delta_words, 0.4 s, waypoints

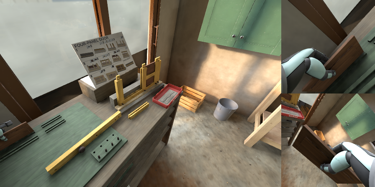R 603 250 207, 0 100 -1, 25 0 97, 9, tips 13 26 105, 20 47 106, 5 48 105. L -655 549 330, 1 100 -2, 77 -2 -64, 9, tips 13 -27 104, 20 -49 106, 5 -49 105. Base. Head 14 36. Camera 1462, 1 63 78, 100 -1 0

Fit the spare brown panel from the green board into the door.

R right 0 ccw 1 close 9t503515496i498490496m500496498 L right 10 up 40 near 10 ccw 1 close 9t501487496i498508497m500507497 B500500500
